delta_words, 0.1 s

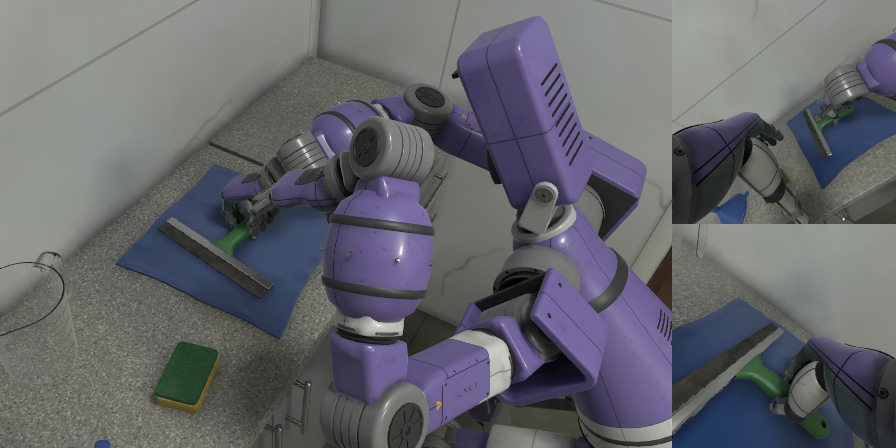R -99 828 832, 0 100 0, -89 0 45, 22, tips 18 26 124, 17 64 125, 3 63 125, -12 61 121. L 8 604 600, 0 100 0, 89 0 -47, 96, tips 15 12 123, 21 -106 124, 4 -106 125, -13 -107 122. Camera 847, 6 69 72, 100 -8 0

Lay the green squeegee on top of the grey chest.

R up 3 tipaway 0 close 15t504546477i503472488m501485494r500496499 L right 0
